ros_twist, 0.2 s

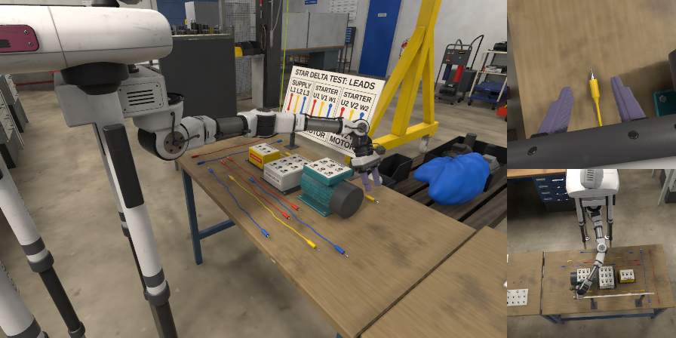R 923 -218 63, 2 -47 -88, -100 -5 0, 50. Base. Camera 68 -714 610, 48 74 -47, 84 -55 -1

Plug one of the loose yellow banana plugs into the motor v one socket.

twist: {linear: {x: 0.000, y: 0.000, z: -0.009}, angular: {x: 0.00, y: 0.00, z: 0.00}}
gripper: {position: 0.050}
cmd_vel: {linear: {x: 0.000, y: 0.000}, angular: {z: 0.00}}
